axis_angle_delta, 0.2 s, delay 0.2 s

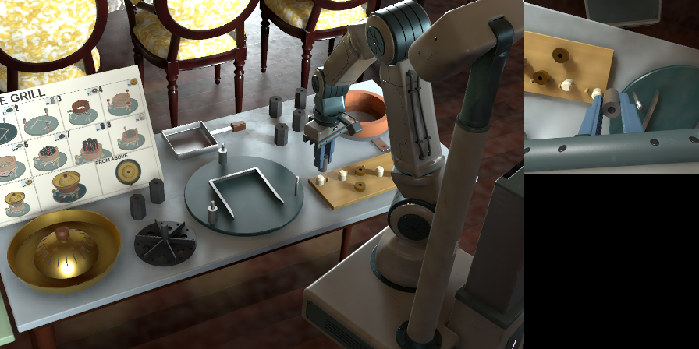R 388 -87 122, 0 0 -100, 0 100 0, 22. Base. Camera -508 1067 1259, 53 -56 -63, -71 -71 3

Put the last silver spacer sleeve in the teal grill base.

position: 3.5 4.4 -0.4; rotation: 0.91 -0.22 0.36 0.1; gripper: 1.7
base: 0.0 0.0 0.0
